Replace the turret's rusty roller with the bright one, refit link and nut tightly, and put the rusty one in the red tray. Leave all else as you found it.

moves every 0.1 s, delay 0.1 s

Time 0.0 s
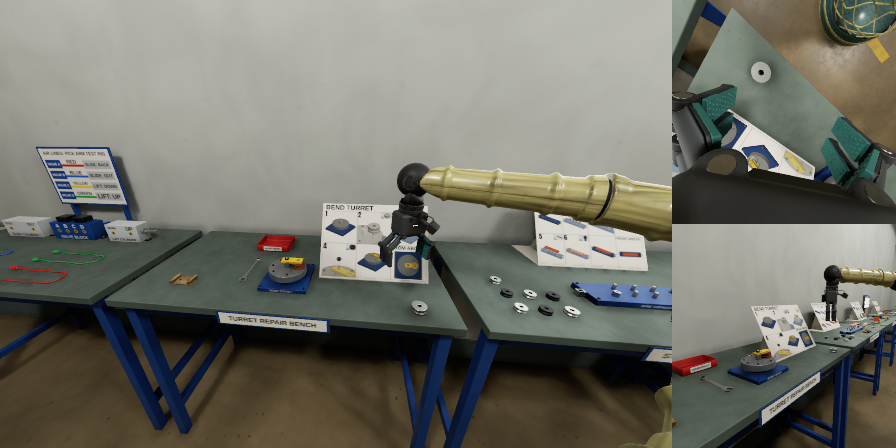C522 R549585392500600499405500470112e644531319

hold
B500500503
B500500511
R499500500 B500500521
R498500500 B500500532
R498499500 B500500542
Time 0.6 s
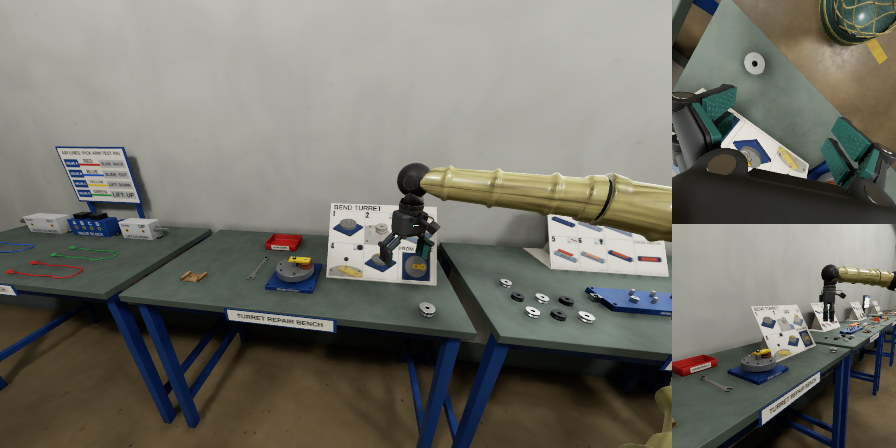C522 R549585392500600499405500470112e645531317

R497499500 B500500551
B500500560
R498500500 B500500567
B500500572
B500500576
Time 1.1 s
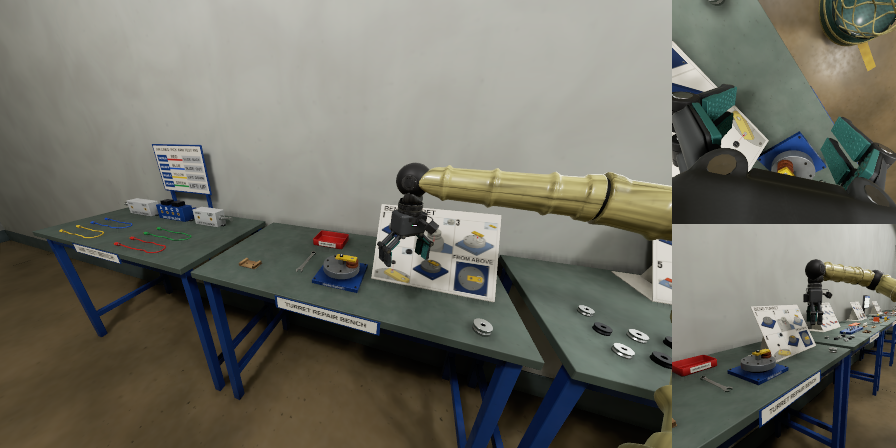C522 R549585392500600499405500470112e647530315

B500500580
B500500581
B500500580
R499499499 B500500578
B500500575
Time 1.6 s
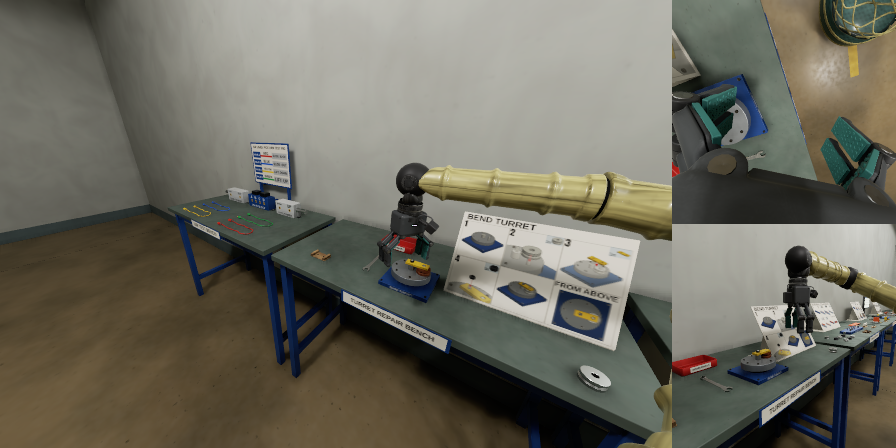C522 R549585392500600499405500470112e647530315

B500500570
B500500564
B500500556
R501500499 B500500548
B500500538
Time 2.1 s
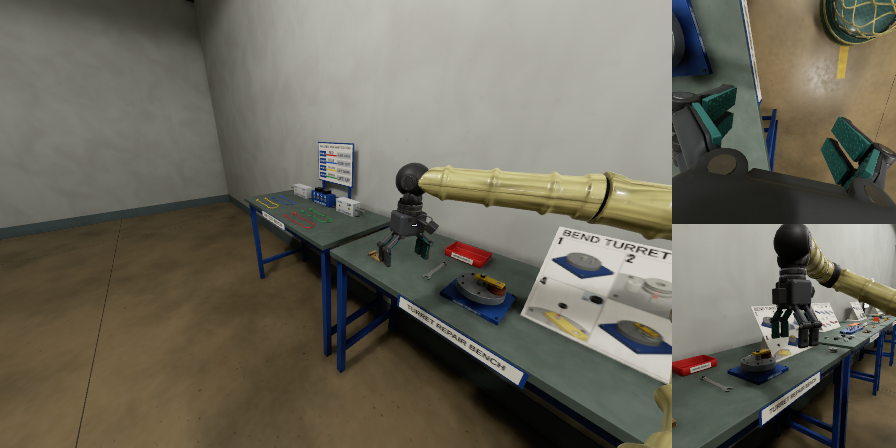C522 R549585392501600499405500470112e646530317

B500500528
R501499499 B500500517
R502499499
B503500494
B509500483
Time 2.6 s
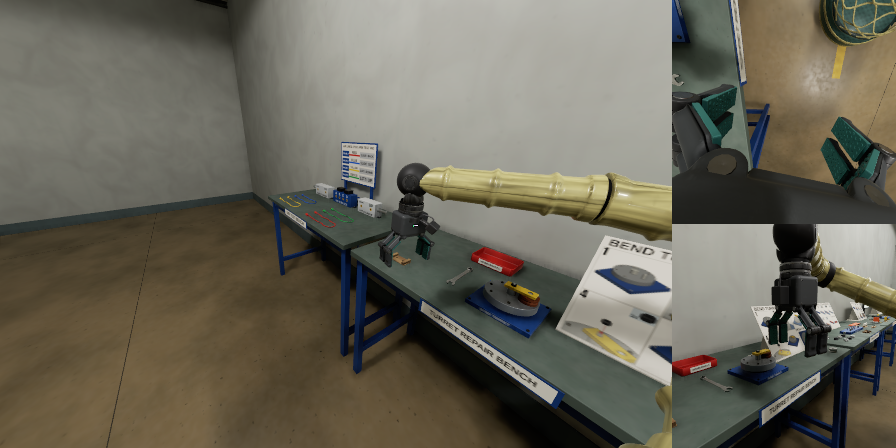C522 R549585392500600499405500470112e644531319

B514500472
B519499461
R501499499 B524499451
B529499444
R500500500 B533498436
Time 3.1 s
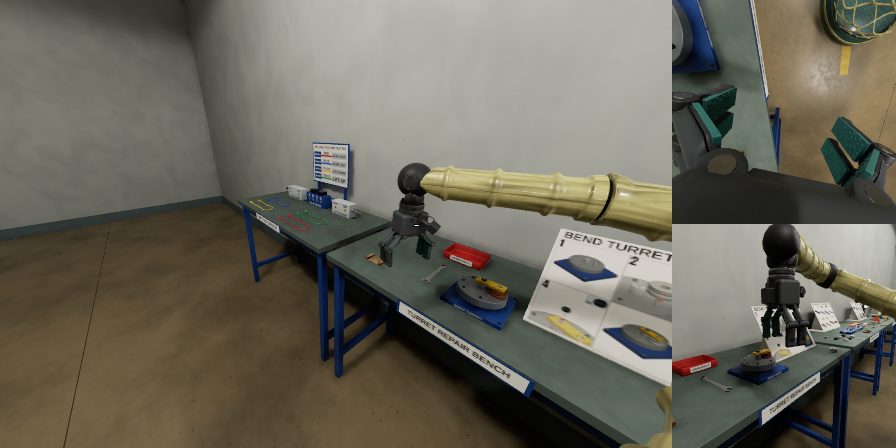C522 R550585392500600499405500470112e643531321

B536498429
R501500499 B538497425
B540497422
B541497421
R500500500 B540497422
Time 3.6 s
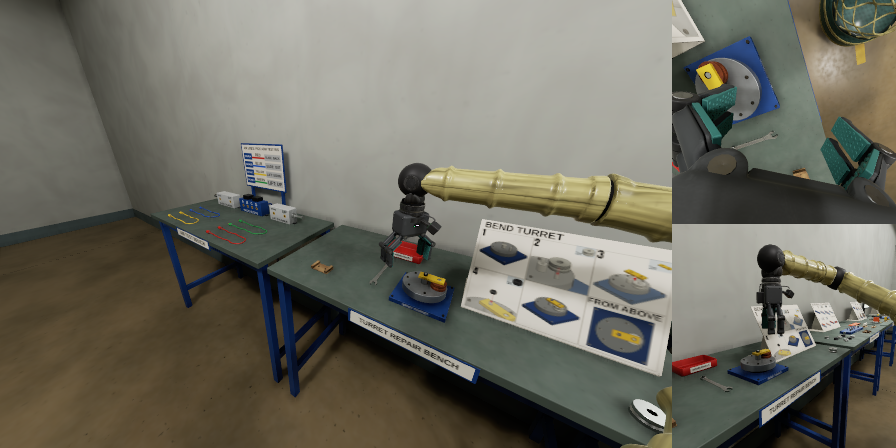C522 R550585392500600499405500470112e642531321

B540497423
B538497426
B536497430
R499499499 B533498437
B528498446
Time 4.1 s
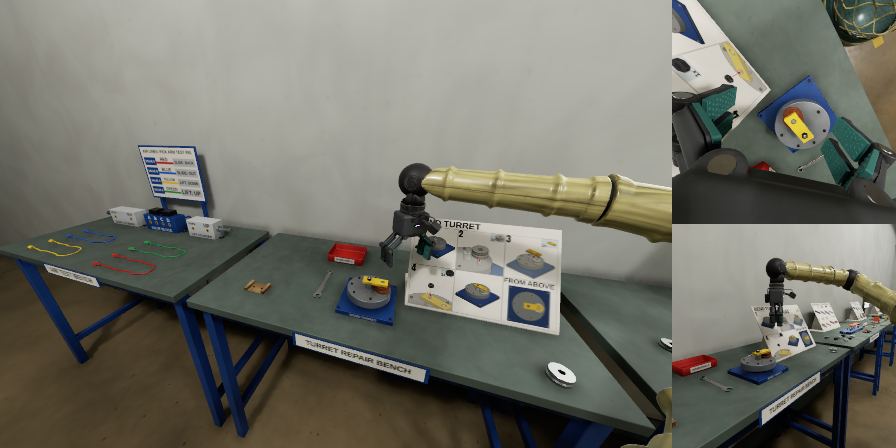C522 R550585392500600499405500470112e643531320

B524498452
R499499499 B520499462
B514499474
R497500500 B508499484
R497498499
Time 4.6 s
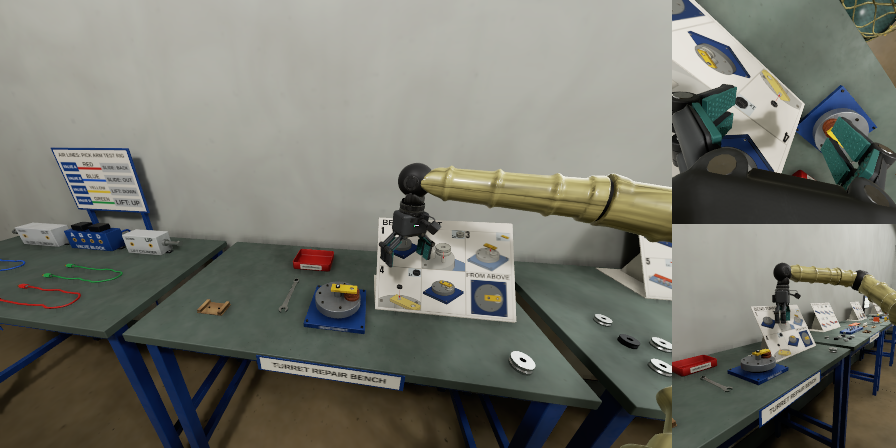C522 R550585392500600499405500470112e644531319

R498498499
hold
hold
R495500500500506500500 B500500500
R488500500501513500500
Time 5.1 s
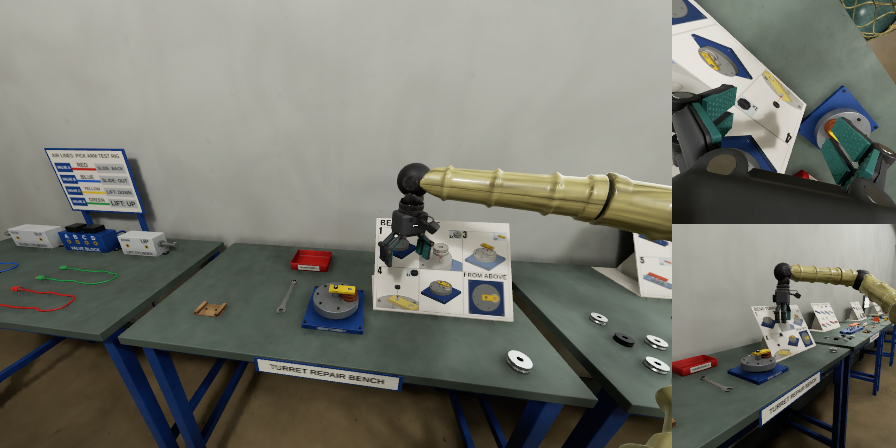C522 R549585392500600499404500471112e644531319

R479501500501524500500
R471502500500535500475e479478509
R466502500500542501500e473474511
R463503501500544501460e470472510
R463503500500545501460e467471509
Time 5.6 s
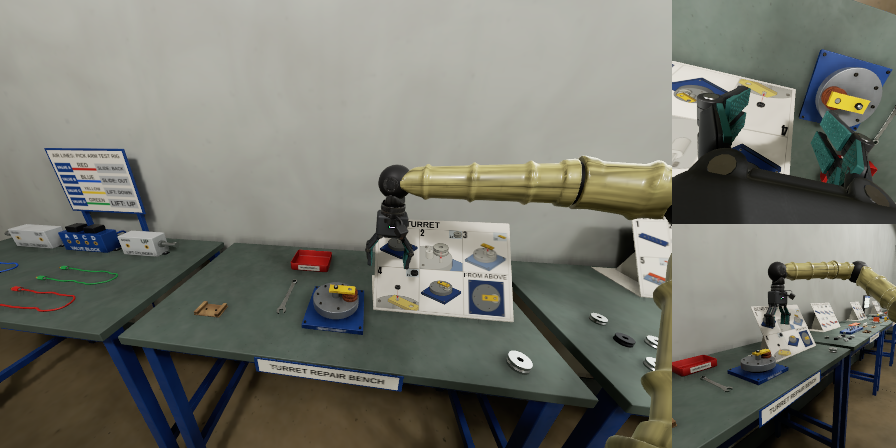C522 R536586392500600500404500528081e635521323

R463503500500545501460e465471508
R463504500500546501477e463470507
R463504500500546501500e461471506
R464504500500545501500e459472505
R464505500500545501500e457472503
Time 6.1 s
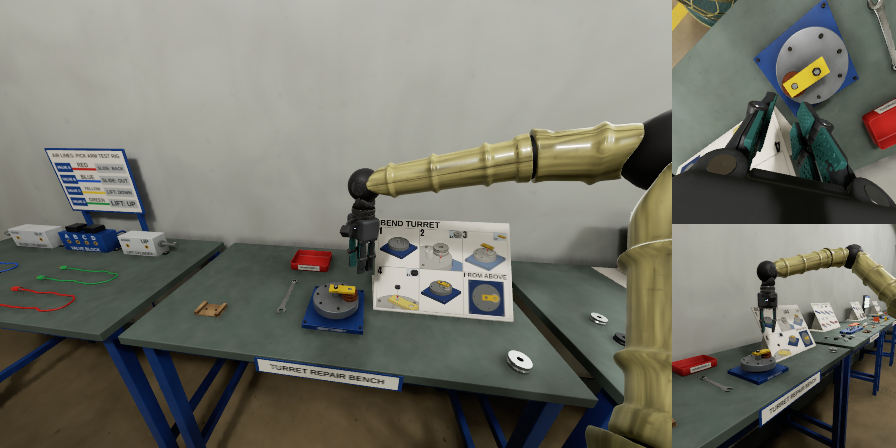C522 R516588393500600500458500591030e615504327

R464506500500546501500e455473502
R465506500500544500500e455475501
R473505501500534500500e464481500
R482505501501523501500e476488499
R488505500500518501500e478488496
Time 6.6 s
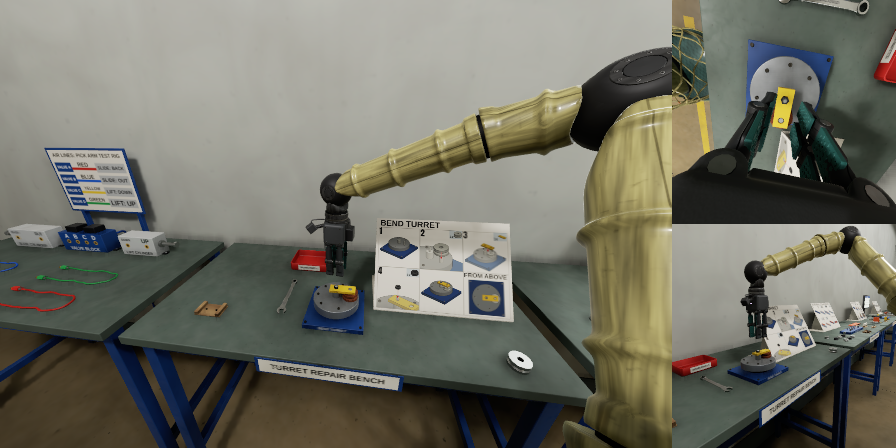C522 R499592394500600500534500594030e590490329

R488505499500516501500e463476487
R487505499500516500500e447466477
R488505499500515500500e443467475
R493505500501512500500e454477480
R498503501501506500500e476489489
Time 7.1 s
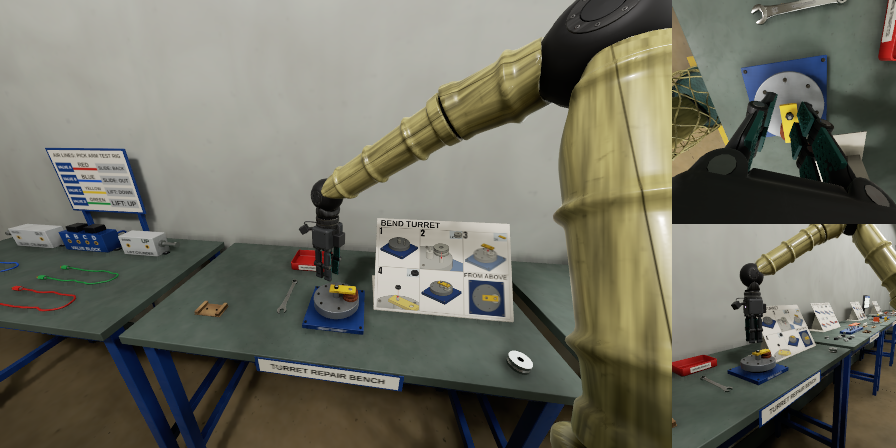C522 R493595394500600500557500582030e570478322

hold
R501499500500500500500
hold
R501501500500500500494
R506504500500501500500e493495494
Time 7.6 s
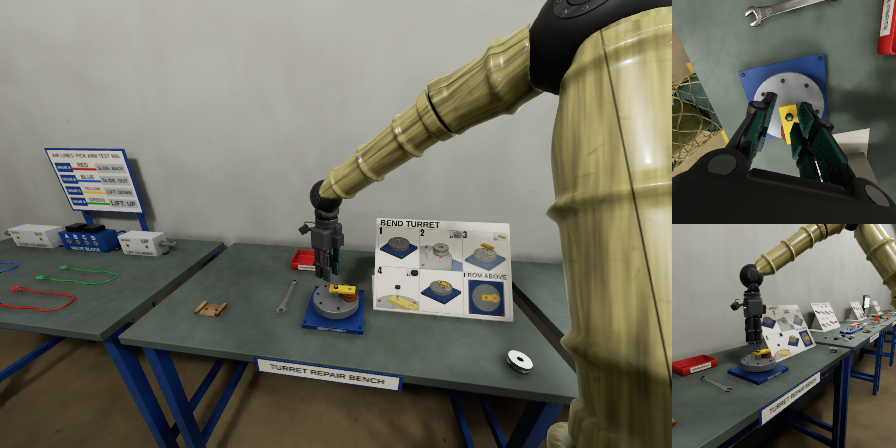C522 R493595394500600500560500580030e563475318

R512507500500502500500e486492489
R515511499500502500500e485492490
R514515499500502500500e484494493
R509517501e480496497
R503517501e478499499
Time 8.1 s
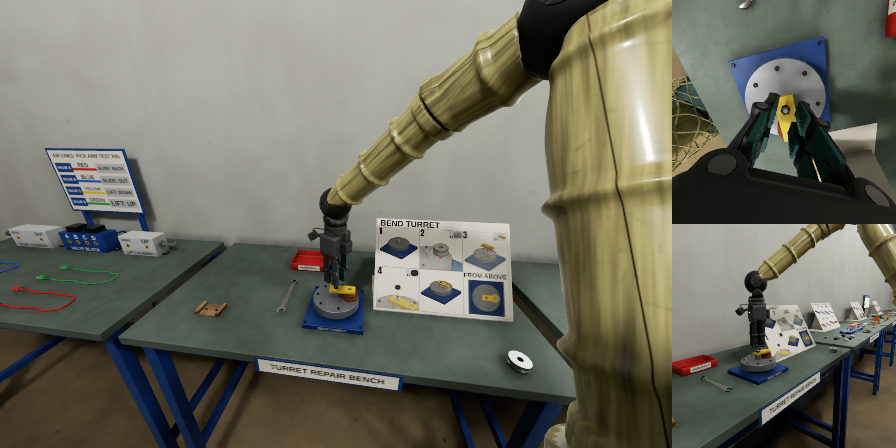C522 R499601394499600500563500578024e557472315

R499514499e480500500
R500510499e486500500
Re493500500
hold
hold
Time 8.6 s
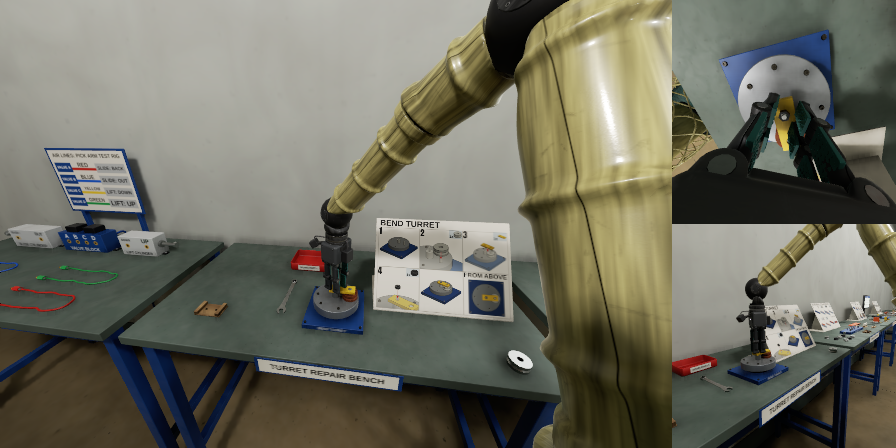C522 R500606394500600500563500578024e549472315

R500500500500500500476
hold
hold
hold
hold
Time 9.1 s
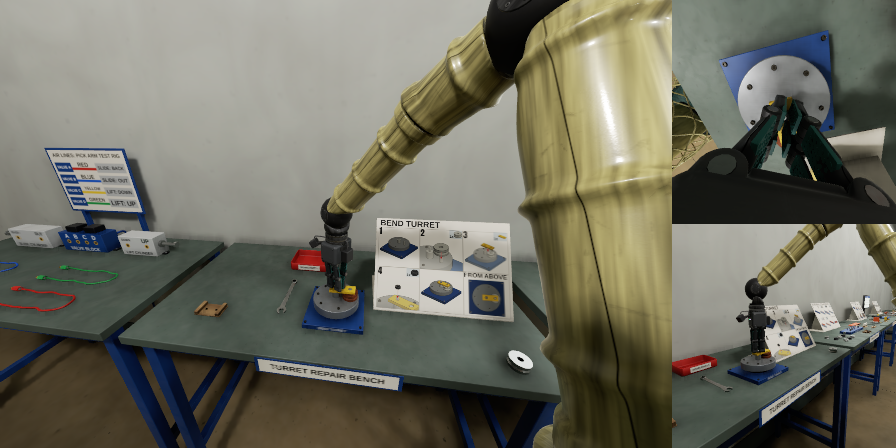C522 R500606394500600500563500578007e549472315

hold
R500499499500478500500e519505507
R500499499501456500500e537511515
R500499499500446500500e545516520
R500499500500445500500e546519521
R500499500500445500500e545522521
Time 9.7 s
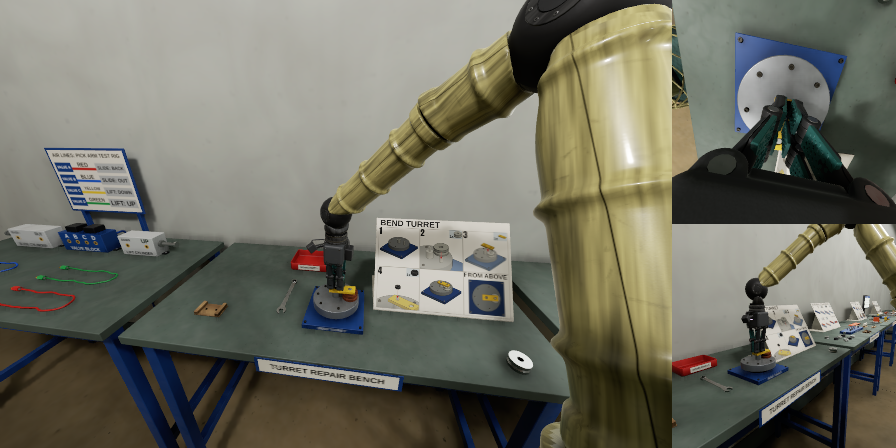C522 R500606394500600500516500599006e561476320

R500499500500446500500
R500499500500447501500e540525520
R500499500499447500500e539528520
R500498500500446500500
R500498500500446500500e531527517
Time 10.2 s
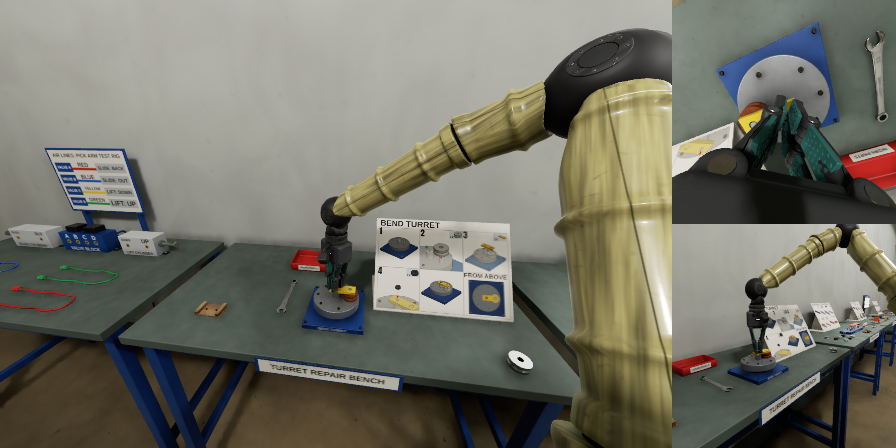C522 R500607394500600500425500566006e582488330

R500498500500446500500
R500498500500447500500e525527515
R500498500500447500500
R500498500500446500500e520525512
R500498500500446500500
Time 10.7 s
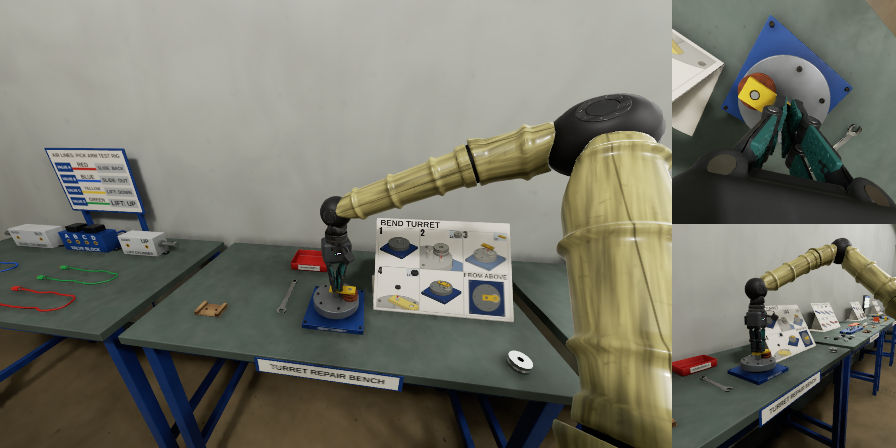C522 R500607394500600500404500472006e595502338

R500498500500446500500e516523511
R500498500500447500500
R500498500500447500500e513521509
R501498500500446500500
R501498500500446500500e510519507
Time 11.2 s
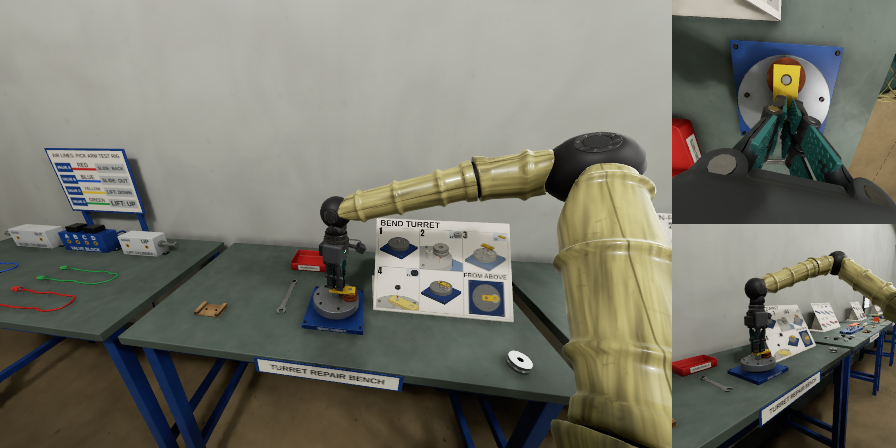C522 R500607394500600500482500402006e604516345

R501498500501446500500
R500498500501446500500e508518507
R500498500501446499500
R501498500501446499500e506516506
R501498500501446500500
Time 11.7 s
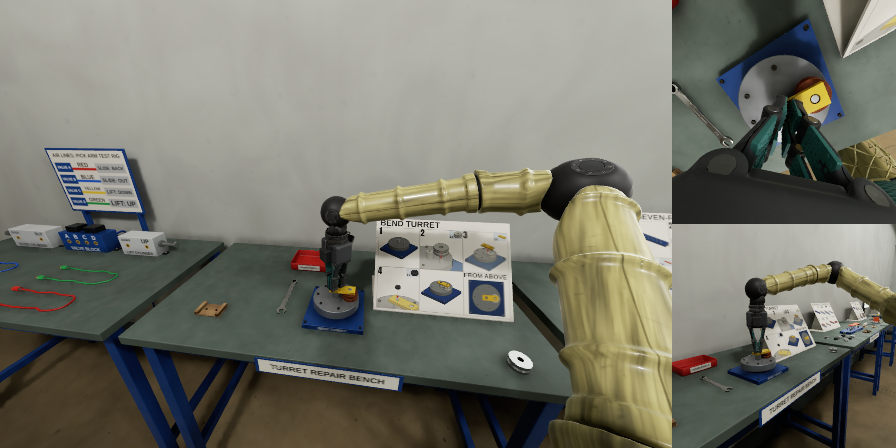C522 R500607394500600500574500432006e609526348

R501498500500446500500e505515505
R501498500500446499500
R501498500501450499500e504512504
R501498500501469500500
R501499500500489500500
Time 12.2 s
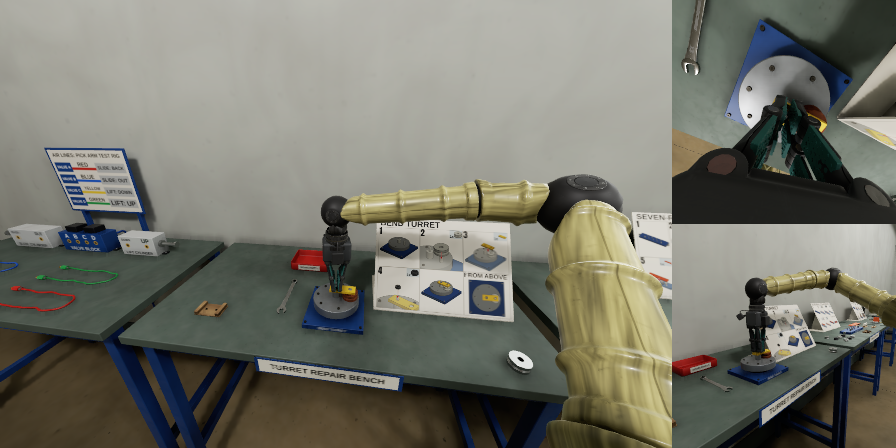C522 R500607394500600500599500514006e611531350

hold
R501499500500500499500
hold
R500500500500500500500
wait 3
R500500500500500500500
hold
hold
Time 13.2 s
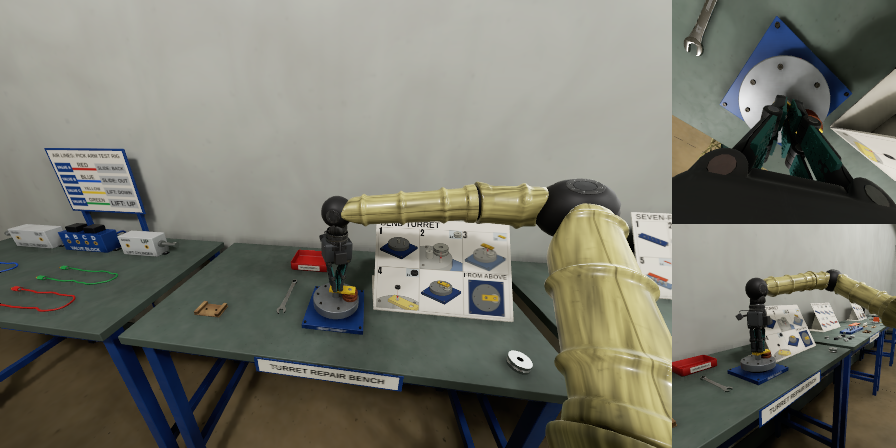C522 R500607394499600500597501526006e611533351

hold
R500500500500501500514
hold
hold
hold
hold
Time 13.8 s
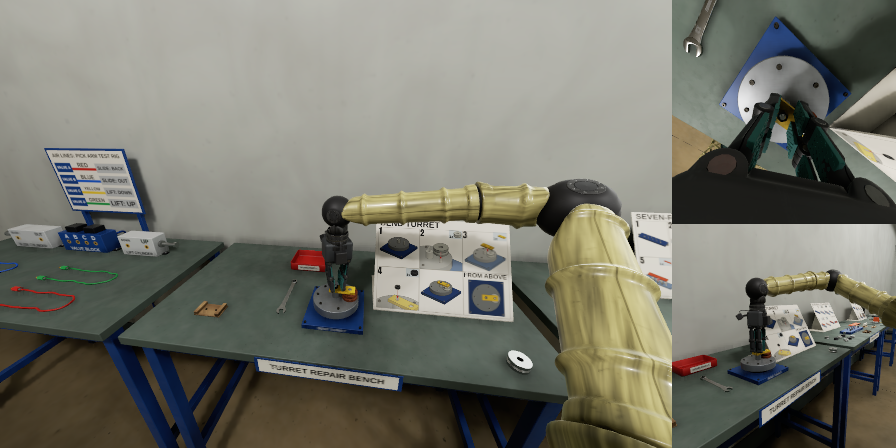C522 R500607394499600500597501525020e611533351

R499499499500512499500
R499499499500530499500
R498499499500542500500e496489497
R499499499500548500500
R500499500500551500500e495488496
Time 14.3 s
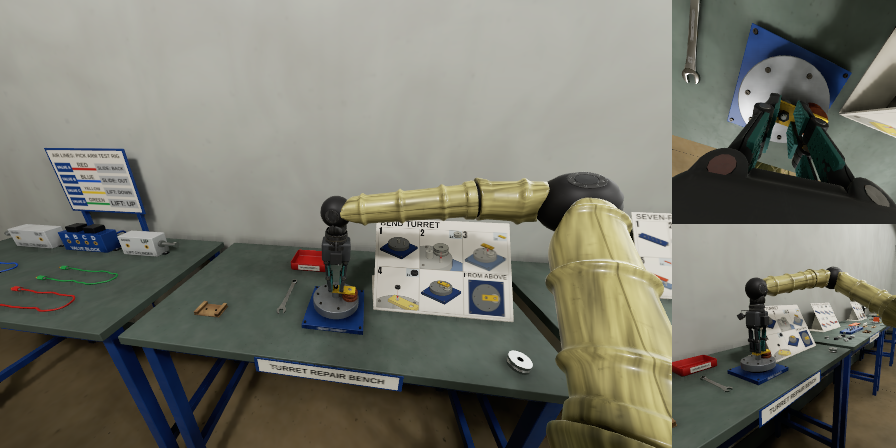C522 R499606394500600500599500488020e610529350

R500499500500552500500
R499500499499552500500
R499499499500552500500e494485494
R499499499500553500500
R501500500500553501500e494484493
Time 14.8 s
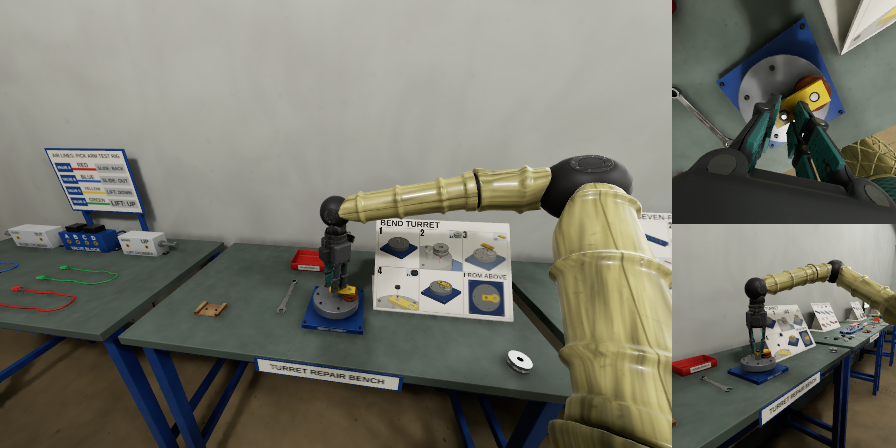C522 R499606394501600500538500407020e606519346

R500499500500554501500
R499499499500555500500e490481493
R499499500499556500500
R500500500499555500500e488480491
R500500500500555500500
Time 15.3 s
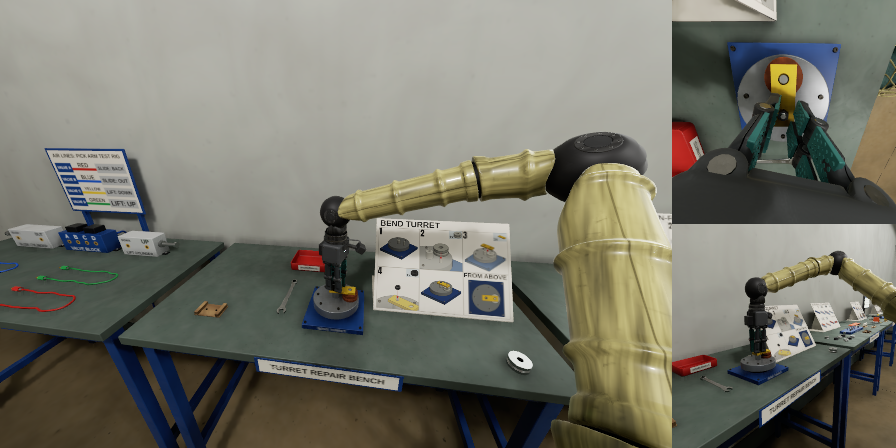C522 R500607394500600499440499420020e600509342

R499500499500555500500e485477489
R499499499500555500500
R500499500500555500500e482476487
R500499500500554500500
R500500500500555500500e477475485
